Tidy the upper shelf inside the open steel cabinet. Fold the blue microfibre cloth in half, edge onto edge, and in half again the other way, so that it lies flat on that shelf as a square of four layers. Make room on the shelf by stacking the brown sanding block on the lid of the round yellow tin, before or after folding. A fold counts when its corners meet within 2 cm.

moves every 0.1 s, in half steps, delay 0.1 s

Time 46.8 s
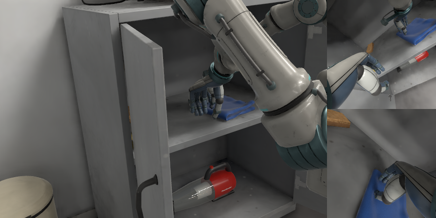C521 R537615556500600500455500589029t514525622i521570623m504570623r488570620l473572608e597523477 L528595483500600500560500420030t515475622i521430623m504430623r487430619l472428608e515504390

hold
R498502499t501499500
hold
hold
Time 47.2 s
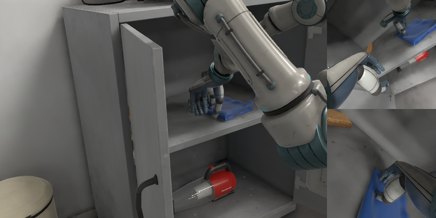C521 R536615555500600500455500589030t515525622i521570623m504570623r488570620l473572608e596523477 L528595483500600500560500420030t515475622i521430623m504430623r487430619l472428608e515504390

R502480501
R508460500e523476502
R522452498e533464499
R541460497e535460492
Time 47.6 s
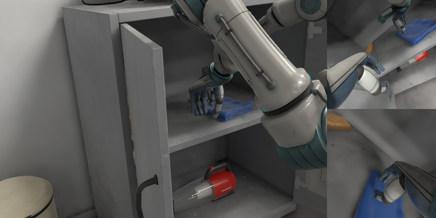C521 R537610555500600500455500589030t515525622i521570623m504570623r488570620l473572608e598520477 L528595483500600500560500420030t515475622i521430623m504430623r487430619l472428608e515504390

R566468491
R590474489
R600476486
R602478485
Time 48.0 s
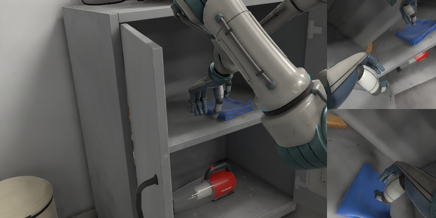C521 R553603553500600501455499590030t515525622i521570623m504570623r488570620l473572608e608510474 L528595483500600500560500420030t515475622i521430623m504430623r487430619l472428608e515504390

R602478485
R602478487
R596480487
R586482488
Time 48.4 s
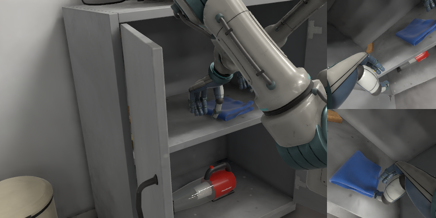C521 R577598549499600501455499589030t515525622i521570623m504570623r488570620l473572608e628499470 L528595483500600500560500420030t515475622i521430623m504430623r487430619l472428608e515504390

R562486492
R540492495
R518496499
hold
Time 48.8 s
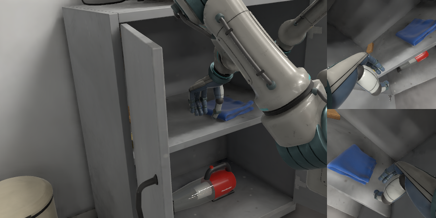C521 R587596548500600500455500589030t515525622i521570623m504570623r488570620l473572608e637497467 L528595483500600500560500420030t515475622i521430623m504430623r487430619l472428608e515504390

R500500500
hold
R500500500
L495502506
L484508515501496498500
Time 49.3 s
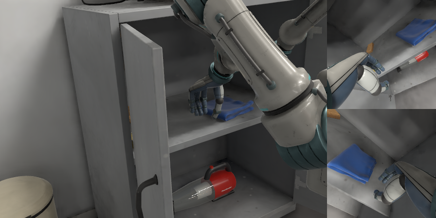C521 R587596548500600500455500590030t515525622i521570623m504570623r488570620l473572608e637497467 L528595483500600500560500420030t515475622i521430623m504430623r487430619l472428608e515504390

L467514528503490497500
L448522542503486497500e502512535
L429530556506484498500e505516546
L411536565509482502500e505524555
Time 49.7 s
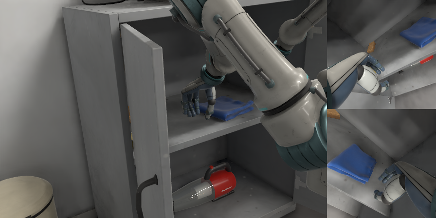C521 R587596548500600500455500590030t515525622i521570623m504570623r488570620l473572608e636497467 L521597488502600502564500424030t515475622i521430623m504430623r487430619l472428608e514506394

L397538569512482505500e506532559
L385538571513484509500e510538564
L381534570513486511500e513542567
L381528572515490516500e516548568
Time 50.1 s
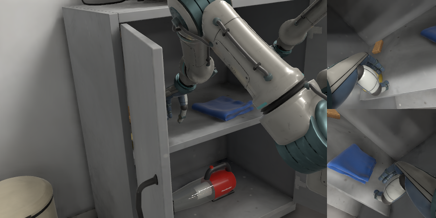C521 R587596548500600500455500590030t515525622i521570623m504570623r488570620l473572608e636497467 L496607505497600509574508433030t515475622i521430623m504430623r487430619l472428608e516516411

L391518571516494520500e519552565
L404510571516500520500e522554560
L423500572517504522500e526554555
L445492570515508523500e526552549
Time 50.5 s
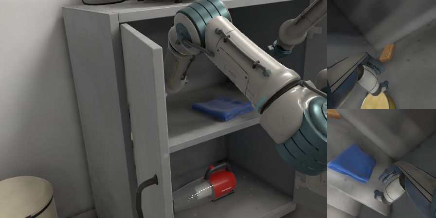C521 R587596548500600500456500590030t515525622i521570623m504570623r488570620l473572608e636497467 L475610519486597518574522437030t515475622i521430623m504430623r487430619l472428608e518524421

L467486566514512519500e524548541
L482482559511512518500e522542533
L493484550508512514500e520534526
L499488540507510510500
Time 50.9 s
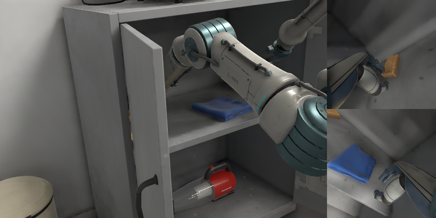C521 R587596548500600500455500590030t515525622i521570623m504570623r488570620l473572608e636497467 L467608533474592528565538434030t515475622i521430623m504430623r487430619l472428608e523535429

L500494523506506507500
L501496510
hold
hold
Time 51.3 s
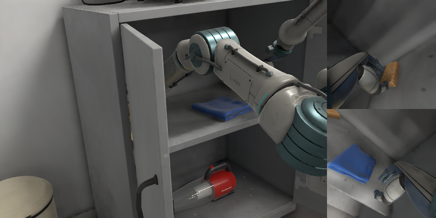C521 R587596548500600500455500590030t515525622i521570623m504570623r488570620l473572608e636497468 L467606538471590533559544432030t515475622i521430623m504430623r487430619l472428608e525538432

hold
L495522510
L490542517
L492550515
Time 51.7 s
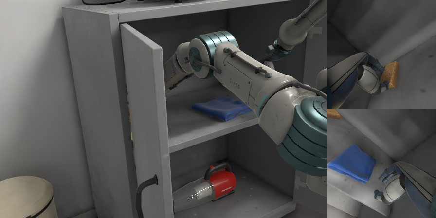C521 R587596548500600500455500590030t515525622i521570623m504570623r488570620l473572608e636497468 L466609540471590533559544433030t515475622i521430623m504430623r487430619l472428608e525541432

L497536505
L507522488e504496501
L515512473e504464493
L521506463
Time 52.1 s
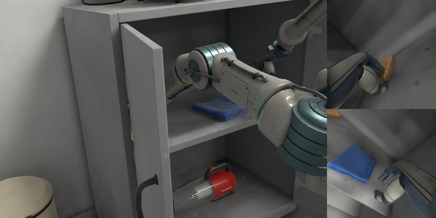C521 R587596548500600500455500590030t515525622i521570623m504570623r488570620l473572608e636497467 L467616538471590533559544433031t515475622i521430623m504428623r487430619l472428608e524544433

L522504460
L524504460m500502499
L524504460m500503499
L523504458
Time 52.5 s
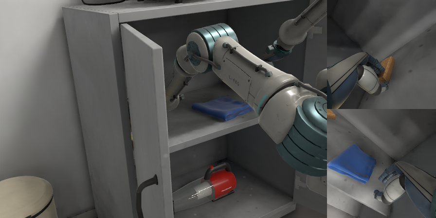C521 R587596548500600500455500590030t515525622i521570623m504570623r488570620l473572608e636497468 L472616530470590533559545433031t515475622i521429623m504429623r487430619l472428608e523534429

L524504460i500501501
L522504462499502498500m500503500
L518504470
L509504481498500499500
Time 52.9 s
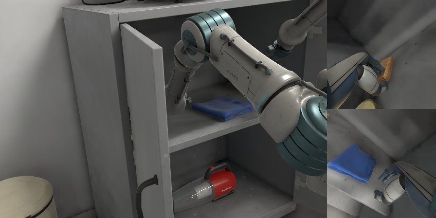C521 R587596548500600500455500590030t515525622i521570623m504570623r488570620l473572608e636497468 L476616523471589534559545433031t515475622i521429624m504429623r487430619l472428608e521529425

Li499501499
hold
Lm500503499
L500502500i500501499
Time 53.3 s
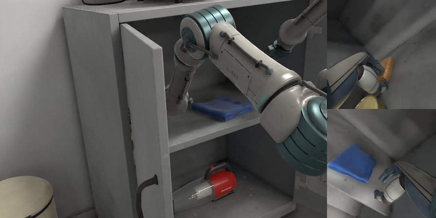C521 R587596548500600500455500590030t515525622i521570623m504570623r488570620l473572608e636497468 L477616521471590533559544432030t515475622i520430623m504429623r487430619l472428608e521527424

L500484500
L500466500497500497500i501500500
L499458502487498491500m500499500
L498462507481498485500
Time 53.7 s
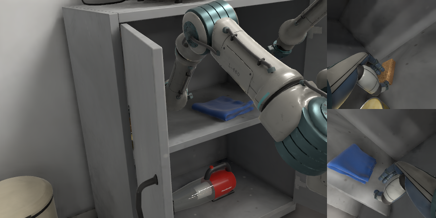C521 R587596548500600500455500590030t515525622i521570623m504570623r488570620l473572608e636497468 L477612521473591531560542432028t515475622i521430622m504432622r487430619l472428608e522525423

L504466513486500487500e527488507
L505472511489502491500e460496476
L500486500491500492500m500499500e454500476
hold
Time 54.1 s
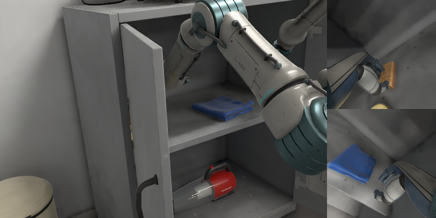C521 R587596548500600500455500590030t515525622i521570623m504570623r488570620l473572608e636497468 L477605522482596521564528428029t515475622i521430623m504430622r487430619l472428608e524521422

hold
hold
hold
L498500501
L494500502498500501500
